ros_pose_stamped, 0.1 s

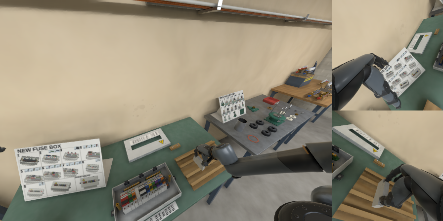R 459 -316 988, 0 0 -100, 100 7 0, 24, tips 16 17 123, 26 72 125, 6 45 63, -14 43 56. L 430 465 1302, 0 0 -100, -97 26 0, 96, tips 17 13 122, 29 -106 123, 6 -107 125, -18 -107 121. Base. Head -14 34. Camera 135 -22 1603, 80 -20 -56, -25 -97 0
right_pose: {position: {x: 0.4591, y: -0.3165, z: 0.9878}, orientation: {x: 0.680, y: 0.733, z: 0.001, w: 0.002}}
right_gripper: {position: 0.0244}
right_thumb: {thumb_x: 0.0157, thumb_y: 0.0175, thumb_z: 0.1235}
right_index: {index_x: 0.0258, index_y: 0.0717, index_z: 0.1248}
right_middle: {middle_x: 0.0056, middle_y: 0.0450, middle_z: 0.0633}
right_ring: {ring_x: -0.0135, ring_y: 0.0427, ring_z: 0.0564}
left_pose: {position: {x: 0.4298, y: 0.4651, z: 1.3020}, orientation: {x: -0.609, y: 0.793, z: 0.001, w: 0.000}}
left_gripper: {position: 0.0960}
left_thumb: {thumb_x: 0.0169, thumb_y: 0.0127, thumb_z: 0.1219}
left_index: {index_x: 0.0291, index_y: -0.1060, index_z: 0.1235}
left_middle: {middle_x: 0.0056, middle_y: -0.1070, middle_z: 0.1246}
left_ring: {ring_x: -0.0180, ring_y: -0.1070, ring_z: 0.1210}
base: {forward: 0.0000, left: 0.0000, turn_left: 0.000}
head: {pan: -0.250, tilt: 0.599}

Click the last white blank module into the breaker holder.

right_pose: {position: {x: 0.4536, y: -0.2655, z: 0.9917}, orientation: {x: 0.680, y: 0.733, z: 0.001, w: 0.001}}
right_gripper: {position: 0.0095}
right_thumb: {thumb_x: 0.0194, thumb_y: 0.0393, thumb_z: 0.1193}
right_index: {index_x: 0.0238, index_y: 0.0507, index_z: 0.1187}
right_middle: {middle_x: 0.0056, middle_y: 0.0451, middle_z: 0.0633}
right_ring: {ring_x: -0.0134, ring_y: 0.0427, ring_z: 0.0563}
left_pose: {position: {x: 0.4302, y: 0.4654, z: 1.3016}, orientation: {x: -0.609, y: 0.793, z: 0.001, w: 0.000}}
left_thumb: {thumb_x: 0.0168, thumb_y: 0.0126, thumb_z: 0.1220}
left_middle: {middle_x: 0.0056, middle_y: -0.1069, middle_z: 0.1246}
base: {forward: 0.0000, left: -0.0001, turn_left: 0.000}
head: {pan: -0.251, tilt: 0.598}
